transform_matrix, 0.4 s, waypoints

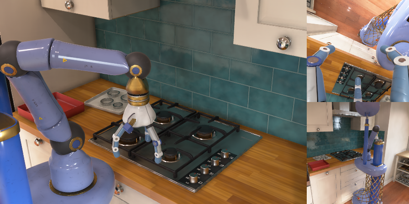R 116 -274 277, -1 0 -100, 8 100 0, 121, tips 0 -69 147, 59 34 147, -59 34 147. Base. Camera -581 -970 882, 67 61 -42, 67 -75 -3
matrix: -0.996 0.085 -0.007 0.116 0.085 0.996 -0.002 -0.274 0.007 -0.003 -1.000 0.277; gripper: 0.121; thumb: 0.000 -0.069 0.147; index: 0.059 0.034 0.147; middle: -0.059 0.034 0.147
base: 0.000 0.000 0.000

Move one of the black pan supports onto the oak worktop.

matrix: -0.977 0.212 0.003 0.207 0.212 0.977 -0.002 -0.239 -0.003 -0.001 -1.000 0.242; gripper: 0.092; thumb: 0.000 -0.058 0.147; index: 0.043 0.025 0.147; middle: -0.044 0.025 0.147
